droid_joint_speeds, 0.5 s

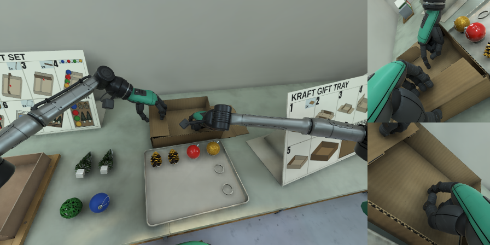R joints 73 59 -88 113 -148 59 -108, 523 -188 6, 6 1 -100, 100 -1 6, 0, tips 32 78 94, 29 110 121, 5 41 64, -10 38 59, -22 38 54. L joints 77 18 -70 57 107 -66 -66, 580 -22 70, 0 -17 -99, 5 98 -17, 41, tips 16 -19 124, 21 -75 125, 4 -76 125, -13 -72 122, -28 -73 109. Torso joints 231. Base. Head -14 38. Camera 140 -20 484, 67 -19 -72, -24 -97 3

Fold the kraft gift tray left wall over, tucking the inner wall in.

[0.00, 0.00, 0.00, 0.00, 0.00, 0.00, 0.00, 1.00, 0.000, 0.000, 0.000, 0.000, 0.000, 0.000, 0.000, 0.000, 0.000, 0.000, 0.000, 0.000, 0.000, 0.000, 0.000, -0.04, 0.00, 0.00, -0.01, -0.02, 0.03, -0.02, 0.63, -0.003, -0.007, 0.000, 0.000, 0.003, 0.000, 0.000, -0.001, 0.002, 0.000, 0.000, 0.000, 0.000, -0.001, 0.000, 0.000, 0.000, 0.000, 0.000, 0.00, 0.00]
